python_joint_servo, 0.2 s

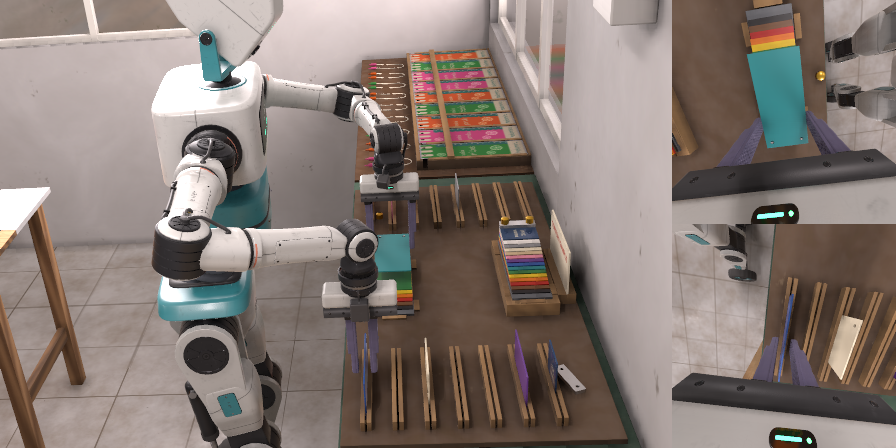R joints 77 97 -92 121 -96 77 -60, 308 -447 84, 0 0 -100, 100 -9 0, 22. L joints 74 14 -84 97 75 -94 -13, 406 5 82, 0 0 -100, -100 9 0, 79. Torso joints 406. Base. Camera 263 -1727 1039, 1 89 -46, 100 -5 -7
right.servo_j([1.350, 1.687, -1.604, 2.108, -1.680, 1.338, -1.047])
right.gripper.move(0.022)
left.servo_j([1.287, 0.249, -1.468, 1.697, 1.303, -1.636, -0.234])
left.gripper.move(0.079)
torso.move(0.406)
base.move(0.000, 0.000, 0.000)

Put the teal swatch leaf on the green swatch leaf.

left.servo_j([1.268, 0.248, -1.482, 1.686, 1.283, -1.617, -0.240])
left.gripper.move(0.069)
